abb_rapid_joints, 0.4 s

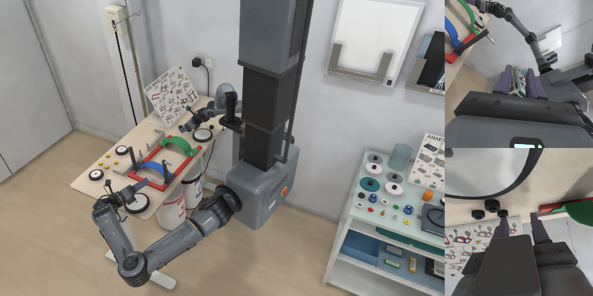R joints 92 42 -114 68 -26 -2 -74, 766 -320 937, 69 18 -70, -25 97 0, 48. L joints 48 77 -50 102 -29 71 -68, 442 257 1134, -9 -100 -1, -62 5 78, 31. Torso joints 386. Base. Camera -469 832 2228, 47 -59 -66, -78 -62 -1
T_ROB_R: MoveAbsJ [92.5,42.1,-113.7,67.8,-25.7,-1.9,-74.2], vmax, fine, tool0;
T_ROB_R: g_MoveTo 47.7;
T_ROB_L: MoveAbsJ [47.7,77.3,-49.9,102.2,-29.1,71.2,-68.5], vmax, fine, tool0;
T_ROB_L: g_MoveTo 31.1;
Set_torso [385.9];
Set_base [0.0,0.0,0.0];

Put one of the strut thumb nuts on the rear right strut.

T_ROB_R: MoveAbsJ [89.8,31.9,-110.8,51.3,-32.3,-8.0,-63.2], vmax, fine, tool0;
T_ROB_L: MoveAbsJ [47.6,77.3,-49.8,102.2,-29.0,71.2,-68.4], vmax, fine, tool0;
